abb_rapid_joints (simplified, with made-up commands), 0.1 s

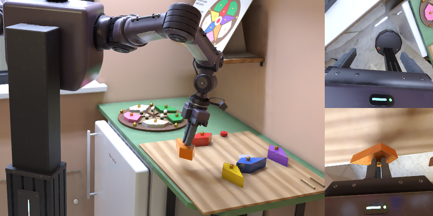R joints 64 134 -97 129 -68 8 -43, 91 -454 119, -15 20 -97, -81 -59 0, 11. L joints -9 139 43 123 -76 53 154, 356 217 416, 0 0 -100, 0 -100 0, 110. Torso joints 842. Base. Camera -1447 -763 755, 92 24 -32, 27 -96 5
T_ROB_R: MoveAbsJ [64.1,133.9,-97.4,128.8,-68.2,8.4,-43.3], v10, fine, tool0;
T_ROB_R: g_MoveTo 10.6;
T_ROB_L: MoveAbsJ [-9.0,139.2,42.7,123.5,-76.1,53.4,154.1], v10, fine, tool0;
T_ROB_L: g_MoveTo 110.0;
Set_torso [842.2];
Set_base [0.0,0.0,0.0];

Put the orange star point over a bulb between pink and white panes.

T_ROB_R: MoveAbsJ [62.5,127.0,-91.0,132.0,-69.5,9.1,-32.4], v300, fine, tool0;
T_ROB_R: g_MoveTo 0.1;
T_ROB_L: MoveAbsJ [-9.0,139.3,42.8,123.5,-76.1,53.4,154.1], v10, fine, tool0;
